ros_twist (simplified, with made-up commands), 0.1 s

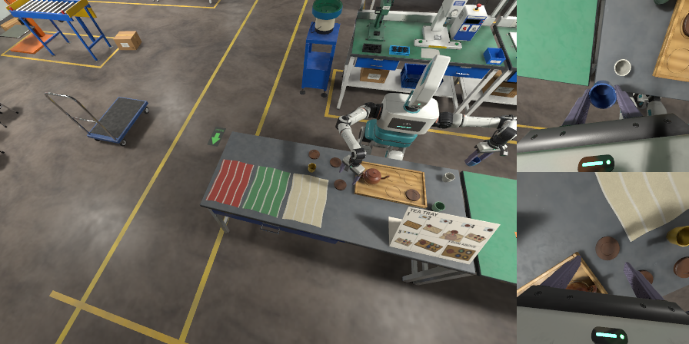R 572 -317 924, 0 0 -100, -64 -77 0, 104. L 314 402 977, 0 0 -100, 30 -95 0, 56. Base. Camera 1430 -566 2284, -48 -21 -85, -28 96 -8

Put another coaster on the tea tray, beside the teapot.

right_twist: {linear: {x: 0.019, y: -0.050, z: -0.099}, angular: {x: 0.00, y: 0.00, z: 0.00}}
right_gripper: {position: 0.104}
left_twist: {linear: {x: 0.000, y: 0.000, z: 0.000}, angular: {x: 0.00, y: 0.00, z: 0.00}}
left_gripper: {position: 0.040}
cmd_vel: {linear: {x: 0.000, y: 0.000}, angular: {z: 0.00}}
